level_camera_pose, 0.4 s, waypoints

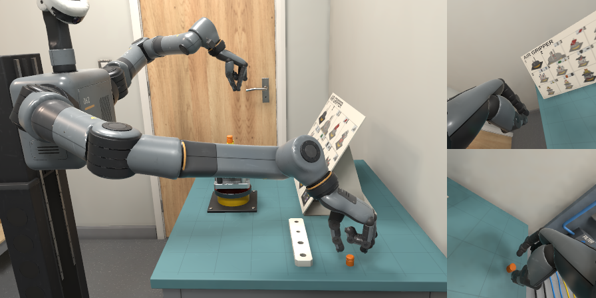R 241 421 675, 0 100 0, 94 0 -34, 17, tips 17 23 124, 26 69 125, 6 44 75, -13 40 67. L 39 163 1315, 0 100 0, -97 0 -26, 0, tips 14 -39 123, 24 -48 124, 6 -44 72, -13 -40 65. Base. Camera 467, -2 28 96, 100 6 0
R560605419500600500594500466017t500500500i500500500m500500500r500500500 L510541579500600500403500474000t500500500i500500500m500500500r500500500 B500500500

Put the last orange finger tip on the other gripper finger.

R560607419i500500501 Lt501498499i500497500m500500499r500500499
